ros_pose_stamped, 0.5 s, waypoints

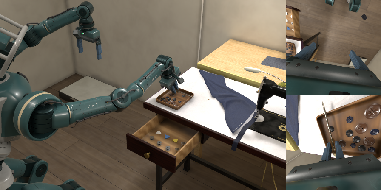R 725 -360 141, 44 -3 -90, -90 0 -44, 14. L 479 -40 344, 0 0 -100, 0 100 0, 110. Camera -511 -1137 1045, 66 52 -54, 61 -79 -1
right_pose: {position: {x: 0.7253, y: -0.3603, z: 0.1413}, orientation: {x: -0.686, y: 0.692, z: -0.169, w: 0.150}}
right_gripper: {position: 0.0138}
left_pose: {position: {x: 0.4791, y: -0.0395, z: 0.3440}, orientation: {x: 0.001, y: -1.000, z: 0.000, w: 0.000}}
left_gripper: {position: 0.1100}

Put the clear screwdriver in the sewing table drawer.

right_pose: {position: {x: 0.7157, y: -0.3596, z: 0.1835}, orientation: {x: -0.687, y: 0.690, z: -0.171, w: 0.149}}
right_gripper: {position: 0.0003}
left_pose: {position: {x: 0.4790, y: -0.0394, z: 0.3440}, orientation: {x: 0.001, y: -1.000, z: 0.000, w: 0.000}}
